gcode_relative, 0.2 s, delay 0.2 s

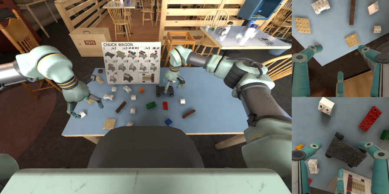R 585 -166 786, 0 0 -100, 2 100 0, 107, tips 0 -61 147, 53 31 147, -53 31 147. L 359 279 881, 0 0 -100, 0 -100 0, 102, tips 0 59 147, 51 -29 147, -51 -29 147. Base. Head 0 52. Camera 101 1 1284, 62 0 -79, 0 -100 0

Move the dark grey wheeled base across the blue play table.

T1 G91 G1 X-0.8 Y-0.3 Z-5.3 A0.0 B0.0 C0.0 S107.0
